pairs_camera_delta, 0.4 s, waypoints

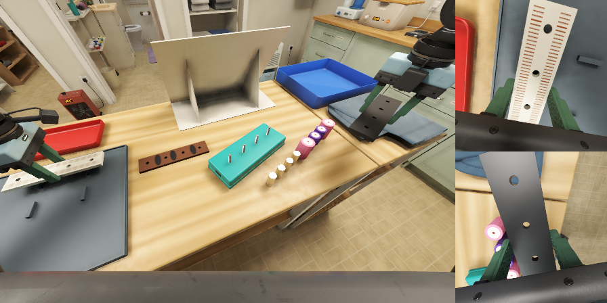R 388 -100 390, 0 63 77, 66 58 -47, 55. L -453 45 400, 0 64 77, 38 71 -59, 49. Base. Head 0 51. Camera 384, 0 -63 -77

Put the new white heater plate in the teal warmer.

R: position x=+0 y=+0 z=-1 rotation rx=+0.3 ry=-0.1 rz=+0.0 grip=-10 | L: position x=-2 y=-25 z=-31 rotation rx=+0.2 ry=-0.5 rz=-0.1 grip=-10 | base forward=+0 left=+0 turn_left=+0.0
